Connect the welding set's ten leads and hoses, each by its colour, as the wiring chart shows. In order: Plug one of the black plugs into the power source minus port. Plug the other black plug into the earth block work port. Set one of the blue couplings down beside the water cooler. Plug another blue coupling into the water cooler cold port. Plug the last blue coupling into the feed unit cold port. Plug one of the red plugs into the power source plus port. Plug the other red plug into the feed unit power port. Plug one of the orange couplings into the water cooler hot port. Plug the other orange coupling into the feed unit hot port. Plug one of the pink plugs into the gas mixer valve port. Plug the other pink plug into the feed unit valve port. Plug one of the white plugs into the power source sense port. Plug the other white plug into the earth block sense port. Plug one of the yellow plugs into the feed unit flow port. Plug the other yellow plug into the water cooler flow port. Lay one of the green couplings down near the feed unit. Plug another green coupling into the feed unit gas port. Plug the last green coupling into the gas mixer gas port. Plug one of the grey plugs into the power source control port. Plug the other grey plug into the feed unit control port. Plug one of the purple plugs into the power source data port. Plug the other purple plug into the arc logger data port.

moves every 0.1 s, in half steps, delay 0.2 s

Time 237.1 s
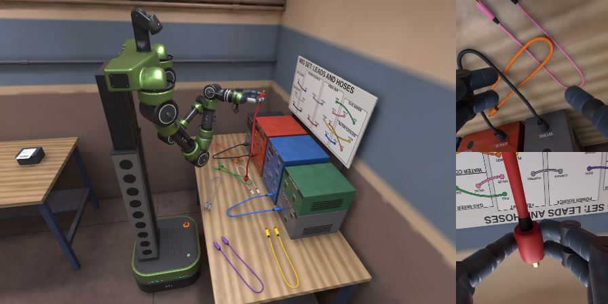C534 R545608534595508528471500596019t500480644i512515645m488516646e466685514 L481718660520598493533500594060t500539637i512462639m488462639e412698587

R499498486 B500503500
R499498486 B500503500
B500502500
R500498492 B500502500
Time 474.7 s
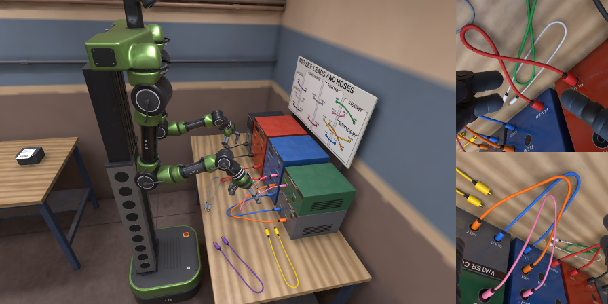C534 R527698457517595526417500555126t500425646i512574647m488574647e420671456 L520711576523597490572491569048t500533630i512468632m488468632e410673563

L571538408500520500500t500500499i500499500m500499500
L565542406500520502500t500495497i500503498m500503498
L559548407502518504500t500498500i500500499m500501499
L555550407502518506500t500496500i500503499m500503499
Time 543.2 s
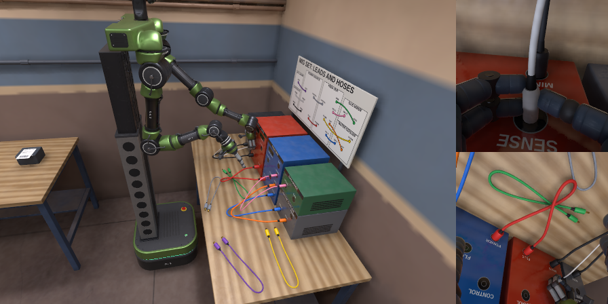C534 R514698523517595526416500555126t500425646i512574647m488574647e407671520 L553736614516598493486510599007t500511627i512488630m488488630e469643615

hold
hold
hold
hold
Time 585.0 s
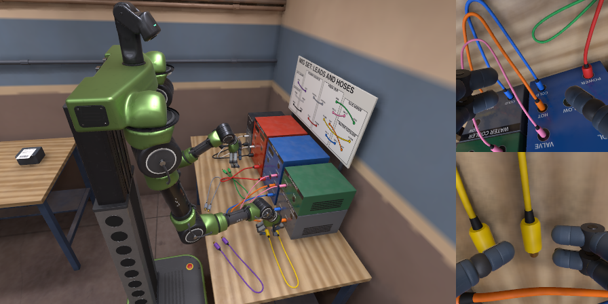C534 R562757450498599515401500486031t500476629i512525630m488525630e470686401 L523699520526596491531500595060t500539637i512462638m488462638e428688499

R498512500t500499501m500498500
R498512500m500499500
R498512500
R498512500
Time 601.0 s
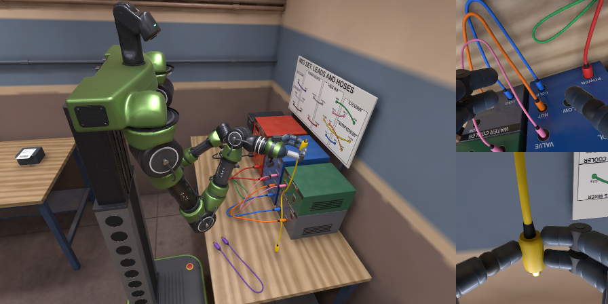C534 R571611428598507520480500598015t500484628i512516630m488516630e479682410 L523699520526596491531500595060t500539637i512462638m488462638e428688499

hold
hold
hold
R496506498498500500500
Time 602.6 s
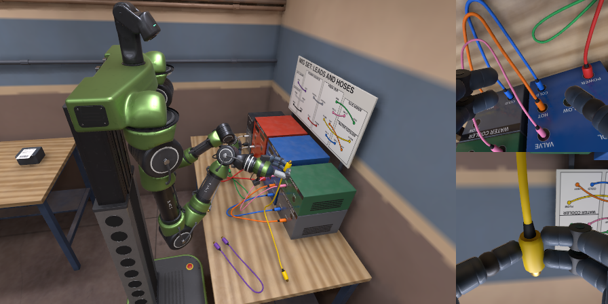C534 R560640430592527528469508595015t500484628i512516630m488516630e456688394 L523699520526596491531500595060t500539637i512462638m488462638e428688499

R445580521489490527500
R445580523489492527500
R447578524489492527500
R449578526489492527500
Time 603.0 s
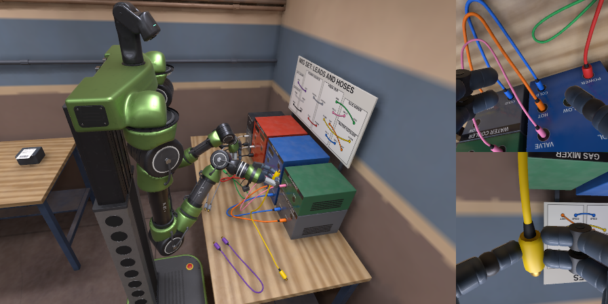C534 R552653434586541531463508592015t500484628i512516630m488516630e449688389 L523699520526596491531500595060t500539637i512462638m488462638e428688499

R449578530489492527500
R449578534489494525500
R450578536491494524500
R452576540491494524500
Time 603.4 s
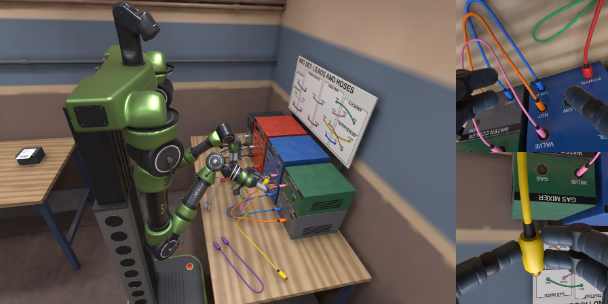C534 R544666438578554531458508590015t500484628i512516630m488516630e446688385 L523699520526596491531500595060t500539637i512462638m488462638e428688499

R452574542493492524500
R452572546493492524500
R452572546493492522500
R454570548493492522500
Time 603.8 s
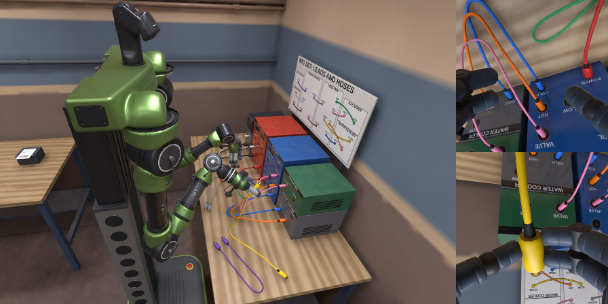C534 R536679445569565531454507588015t500484628i512516630m488516630e446688383 L523699520526596491531500595060t500539637i512462638m488462638e428688499

R454570548495494522500
R456566544495494522500
R460558540497494520500
R469544529499494516500
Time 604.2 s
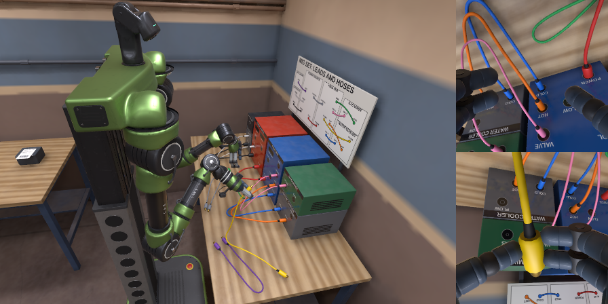C534 R529690453560574531450504587015t500484628i512516630m488516630e448688384 L523699520526596491531500595060t500539637i512462638m488462638e428688499

R479532519501496512500
R486518511500498508500
hold
hold
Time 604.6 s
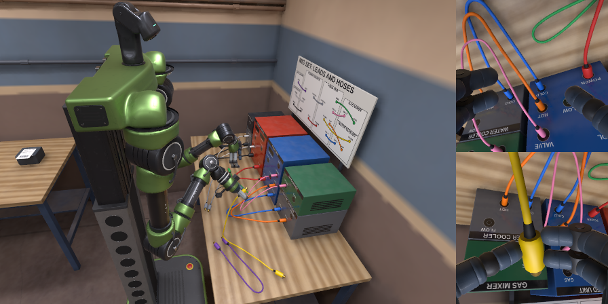C534 R525697457554578532448501585015t500484628i512516630m488516630e448688385 L523699520526596491531500595060t500539637i512462638m488462638e428688499

hold
hold
B500503500
B500512500
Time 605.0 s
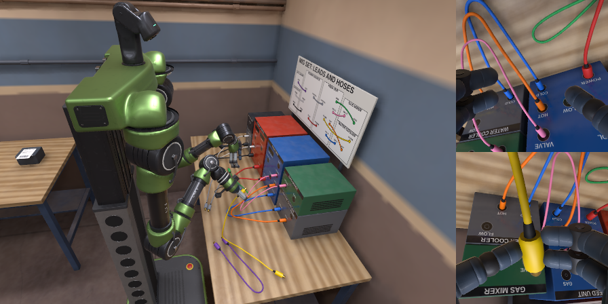C534 R524697457553579532448500585015t500484628i512516630m488516630e448688385 L523699520526596491531500595060t500539637i512462638m488462638e428688499

B500525500
B500537499
B499547499
R496498510 B499554500
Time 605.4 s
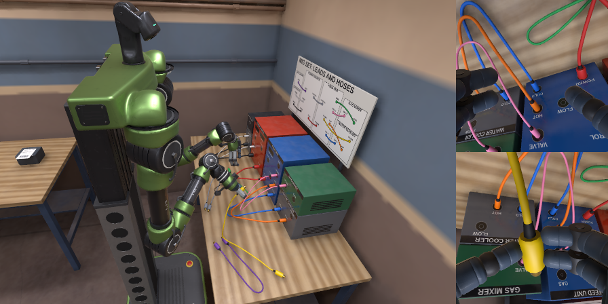C534 R523697465553579532448500585015t500484628i512516630m488516630e446688395 L521698528526596492532500595060t500539637i512462638m488462638e426688509

B499558500
B500558499
B500555499
B500549500
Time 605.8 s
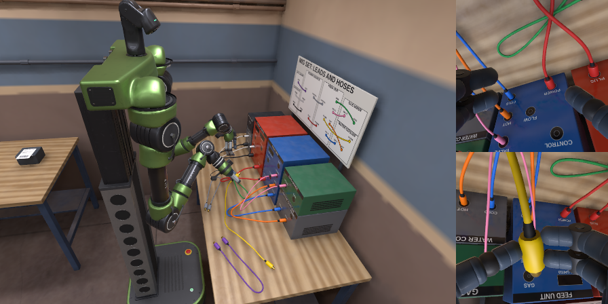C534 R517697491553579532448500585015t500484628i512516630m488516630e441688419 L515699554526596491532500595060t500539637i512462638m488462638e421688533

B499540500
B500528500
B500516500
hold
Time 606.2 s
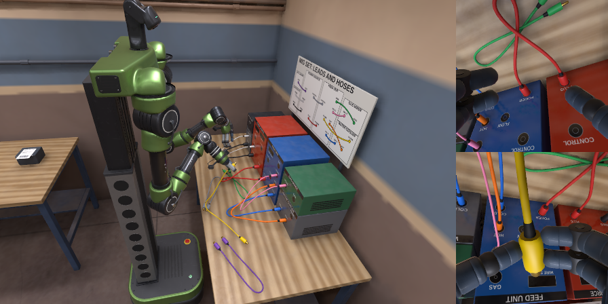C534 R513697509553579531448501586015t500484628i512516630m488516630e437688436 L512699572526596491532501595060t500539637i512462638m488462638e418688551

hold
hold
hold
hold
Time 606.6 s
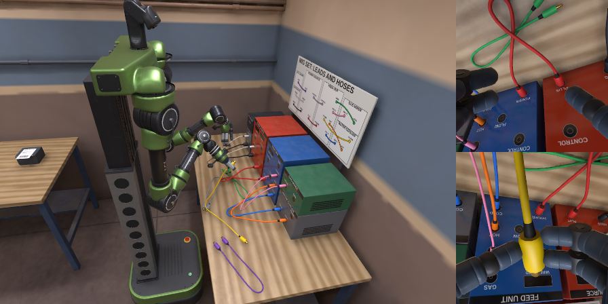C534 R513697509553579532448500586015t500484628i512516630m488516630e437688437 L512699571526596491532500595060t500539637i512462638m488462638e417688552

hold
hold
hold
hold
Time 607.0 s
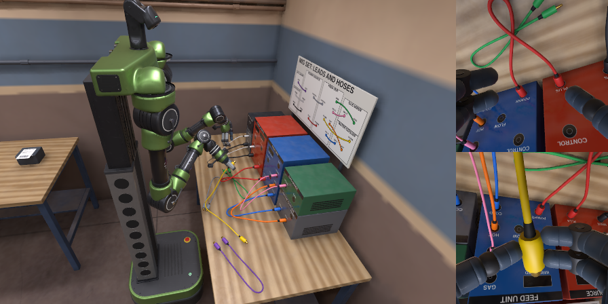C534 R513697510553579532448500585015t500484628i512516630m488516630e437688438 L512699572526596491532500595060t500539637i512462638m488462638e417688552

hold
hold
Rt500507496i500494497m500496499
hold
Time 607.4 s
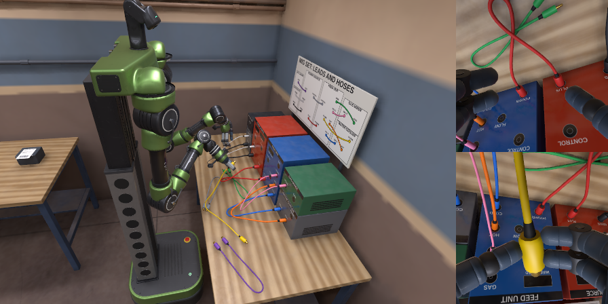C534 R513697509553579532448500586015t500484628i512516630m488516630e437688438 L512699572526596491532500595060t500539637i512462638m488462638e417688552

hold
R502500502500502502500
R508502508498504504500
R521506519496506506500
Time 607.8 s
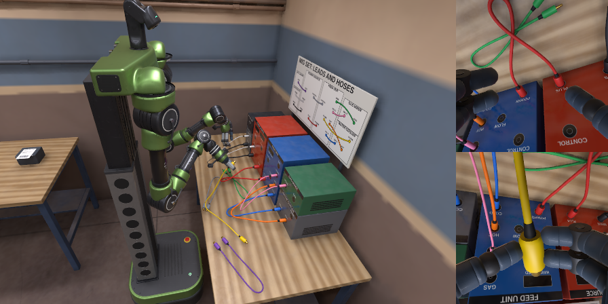C534 R513697510553579532448500586015t500484628i512516630m488516630e437688438 L512699572526596491532500595060t500539637i512462638m488462638e417688552

R533510528494510510500
R546514538493512514500
R556518545491516516500
R560522549491518518500
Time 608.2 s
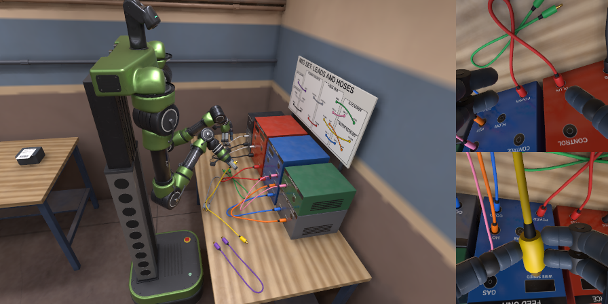C534 R518699513550582527452500588015t500484628i512516630m488516630e442688446 L512699572526596491532500595060t500539637i512462638m488462638e417688552

R562524549491518520500
R562528547491518520500
R562534541493516520500
R562540535495516520500
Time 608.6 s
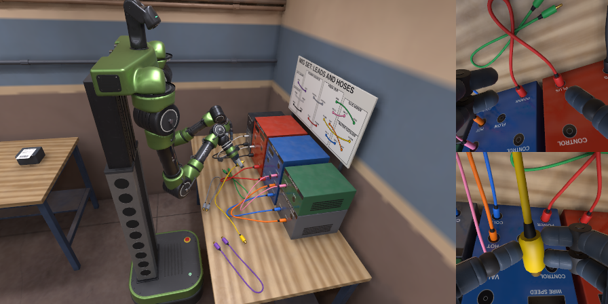C534 R528703521543588518461500592015t500484628i512516630m488516630e452686461 L512699572526596491532500595060t500539637i512462638m488462638e417688552

R561546529497514520500
R559552523499512518500
R557556515499512518500
R555560511499510516500
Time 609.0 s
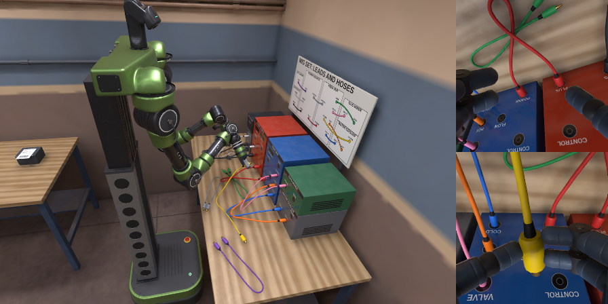C534 R538711527534593513469499595015t500484628i512516630m488516630e462682471 L512699572526596491532500595060t500539637i512462638m488462638e417688552

R555562509501510516500
R554562507501510516500
R556560505501508516500
R558558501501508516500
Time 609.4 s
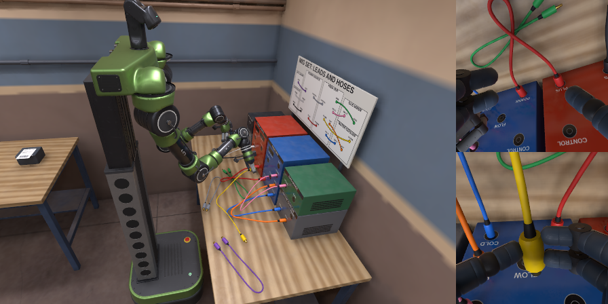C534 R547721529526596510475496597014t500484628i512516630m488516630e470677477 L512699572526596491532500595060t500539637i512462638m488462638e417688552

R560554499501508514500
R558548495503506512500
R554542493502506510500t500506498m500495498
R542532494502504508500
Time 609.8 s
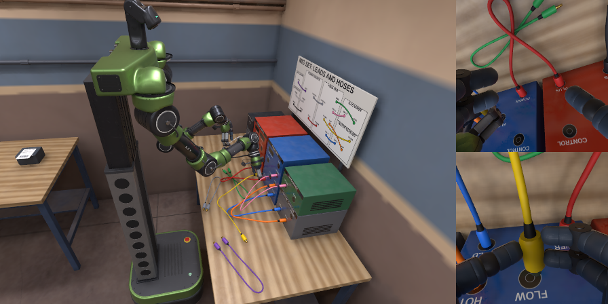C534 R557731529518598509479495598014t500484628i512516630m488516630e480671482 L512699572526596491532500595060t500539637i512462638m488462638e417688552

R530520495500502506500
R516510497
hold
hold
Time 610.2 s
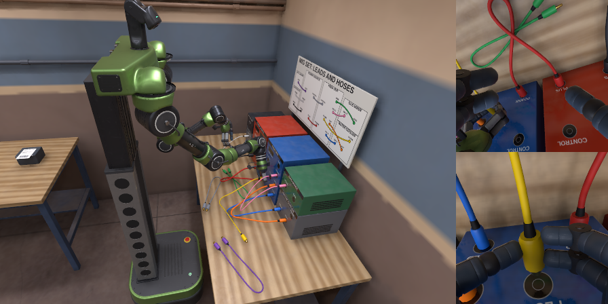C534 R562735529514599510481493598014t500484628i512516630m488516630e487665484 L512699572526596491532500595060t500539637i512462638m488462638e417688552

hold
hold
R504496500
R508494502500500502500
R512492503
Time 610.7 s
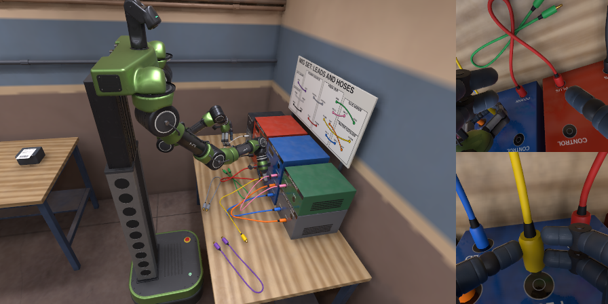C534 R563735529514599510481493598014t500484628i512516630m488516630e487665485 L512699572526596491532500595060t500539637i512462638m488462638e417688552

R512492503
hold
R504494500
hold
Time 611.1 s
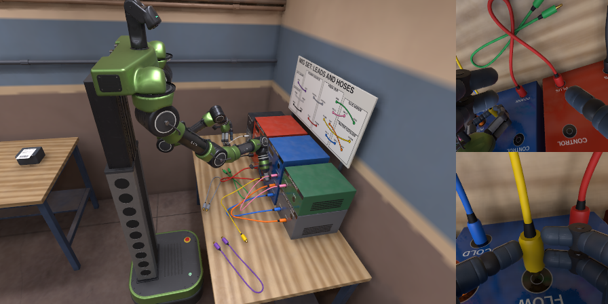C534 R565734530513599510481493598014t500484628i512516630m488516630e490662486 L512699572526596491532500595060t500539637i512462638m488462638e417688552

R500498498
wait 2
Rt500508496i500493497m500494498
R500498498500500502500t500509494i500492496m500493496
hold
R500498498500498504500t500510494i500491496m500492496
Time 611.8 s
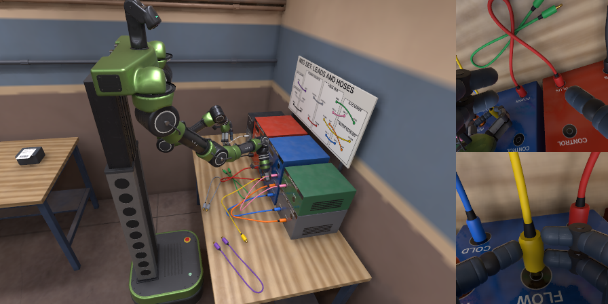C534 R565734530513599509481493598014t500484628i512515630m488516630e490662486 L512699572526596491532500595060t500539637i512462638m488462638e417688552

R500498500t500509495m500492497
R502496500
hold
R502498498
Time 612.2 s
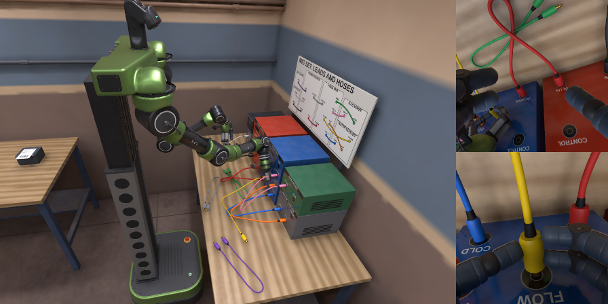C534 R566734530511599510481493598014t500485628i512515630m488516630e491661487 L512699572526596491532500595060t500539637i512462638m488462638e417688552

R502498498
R502498500
R502498500
R502498500
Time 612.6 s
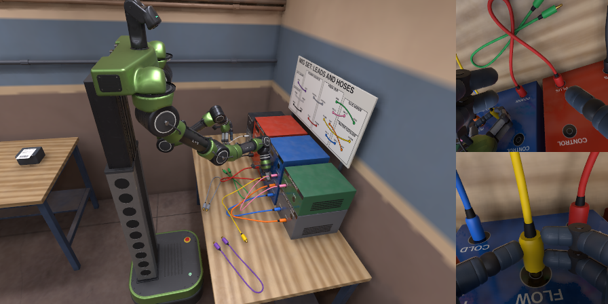C534 R566734530511599510480493598014t500485628i512515630m488515630e492660487 L512699572526596491532500595060t500539637i512462638m488462638e417688552

R504498500
hold
R504496500
R506496500
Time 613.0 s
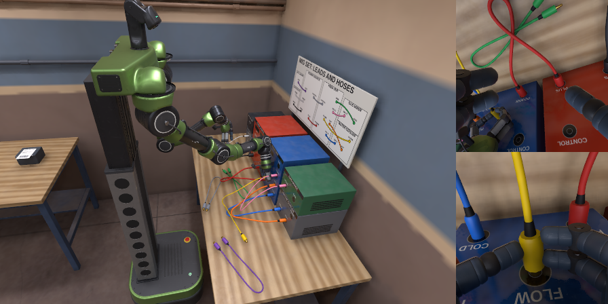C534 R567734530511599509480493598013t500485628i512515630m488515630e493659488 L512699572526596491532500595060t500539637i512462638m488462638e417688552

hold
R506498500
R508498500
hold
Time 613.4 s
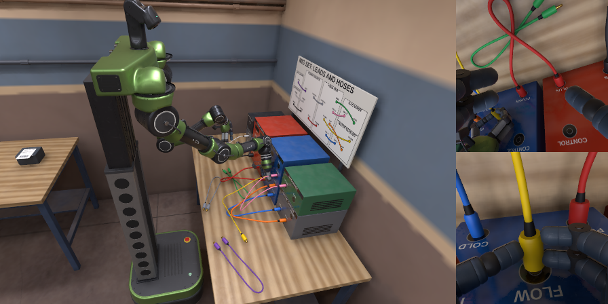C534 R567734530511599509480493598013t500485628i512515630m488515630e493658488 L512699572526596491532500595060t500539637i512462638m488462638e417688552

R508496500
R508496500
R508496500
R498498498
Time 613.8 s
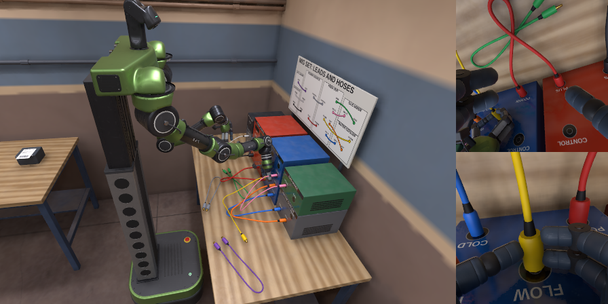C534 R568734530511599509480493598013t500485628i512515630m488515630e494657489 L512699572526596491532500595060t500539637i512462638m488462638e417688552

hold
hold
hold
hold
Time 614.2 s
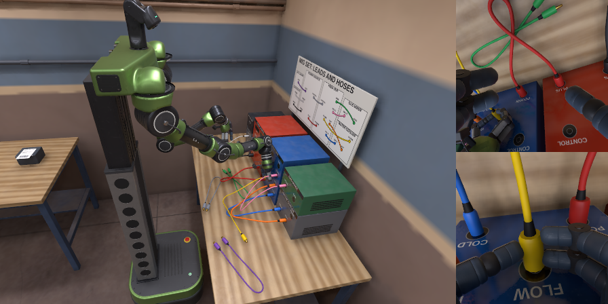C534 R568734530511599510480493598013t500485628i512515630m488515630e494658488 L512699572526596491532500595060t500539637i512462638m488462638e417688552

hold
R500496498t500511494i500489494m500491495
Rt500514492i500487493m500488494
R502496500t500515491i500487492m500488493
R504496500i500486492
R504494500500500498500m500487493
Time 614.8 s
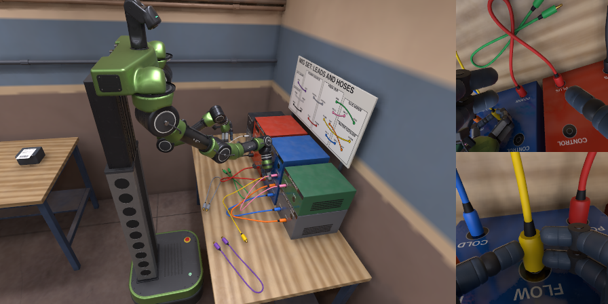C534 R568734530511599509480493598012t500485628i512515630m488515630e494658488 L512699572526596491532500595060t500539637i512462638m488462638e417688552

R506494500
hold
R508494500
hold
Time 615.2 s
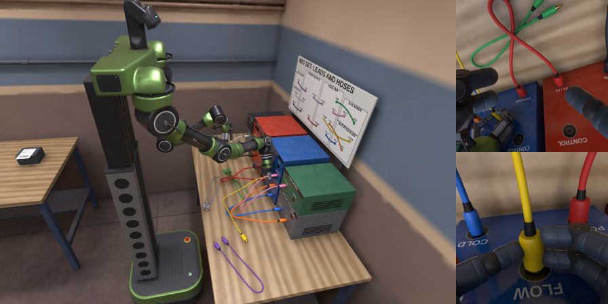C534 R568734530511599509480493598012t500485628i512515630m488515630e494657489 L512699572526596491532500595060t500539637i512462638m488462638e417688552

R510494500
R512494499
hold
R512494501
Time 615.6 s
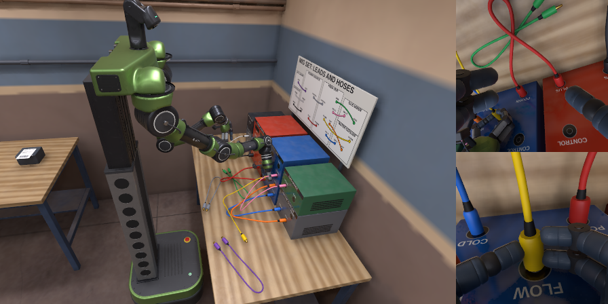C534 R568734530511599509480493598012t500486627i512515630m488515630e494657489 L512699572526596491532500595060t500539637i512462638m488462638e417688552

R514496501
hold
R514494501
R512494501
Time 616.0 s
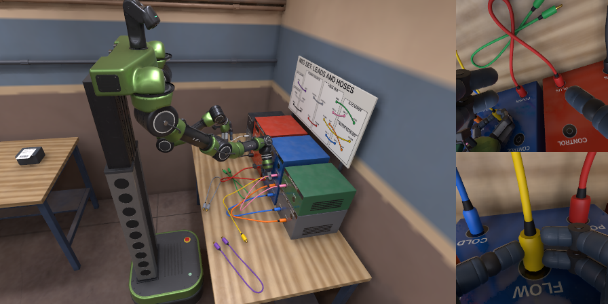C534 R569734531512599509480493598012t500486627i512515630m488515630e495655489 L511699572526596491532500595060t500539637i512462638m488462638e417688552

R512494501
hold
hold
R512496499
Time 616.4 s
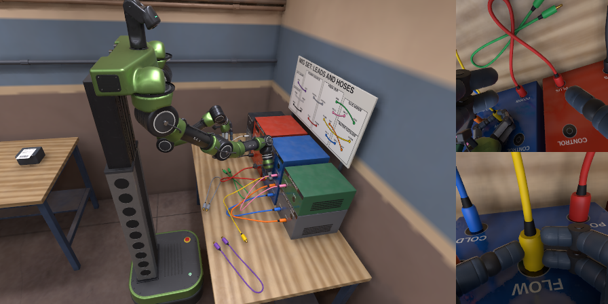C534 R570734531511599509480493598012t500486627i512515630m488515630e496655490 L512699572526596491532500595060t500539637i512462638m488462638e417688552

hold
hold
hold
R510496500i500487494
R508496500
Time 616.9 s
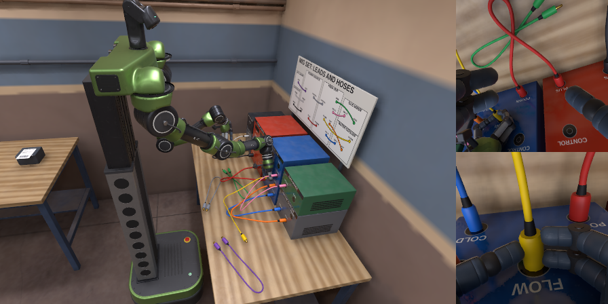C534 R570734531511599509480493598012t500486627i512515630m488515630e496654490 L511699572526596491532500595060t500539637i512462638m488462638e417688552

R506496500
R504496498
R502496498
R500496498
R498496498
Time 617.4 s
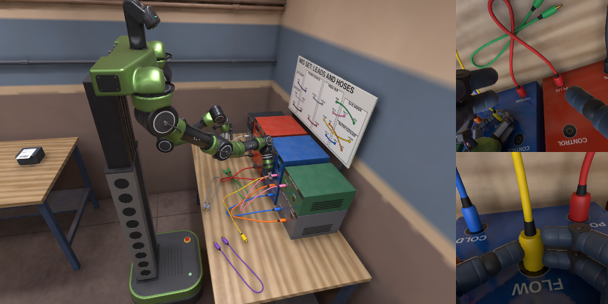C534 R570734531512599509480493598012t500486627i512515630m488515630e495655490 L512699572526596491532500595060t500539637i512462638m488462638e417688552

hold
R496496496
R494496496
hold
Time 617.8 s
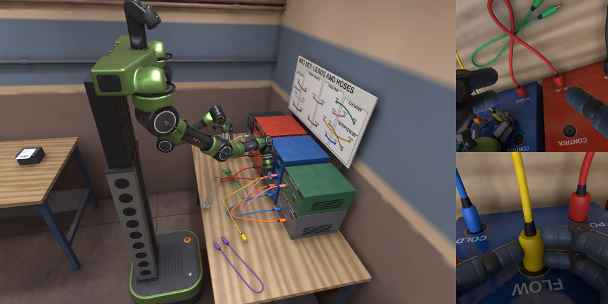C534 R570734531512599509480493598012t500486627i512515630m488515630e495656489 L512699572526596491532500595060t500539637i512462638m488462638e417688552

hold
hold
hold
hold
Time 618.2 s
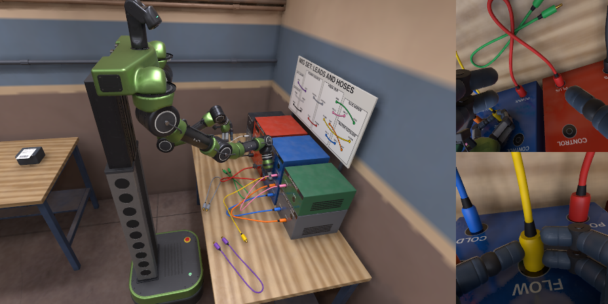C534 R569734531512599509480493598012t500486627i512515630m488515630e494657489 L512699572526596491532500595060t500539637i512462638m488462638e417688552

R496496498
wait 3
Rt500509495i500492496m500492496
Rt500502499i500498499m500498499
R496498496t500499500i500501500m500501500
Rt500498500i500502500m500503500
Rt500497500i500503500m500504500
Rt500495500i500505500m500505500
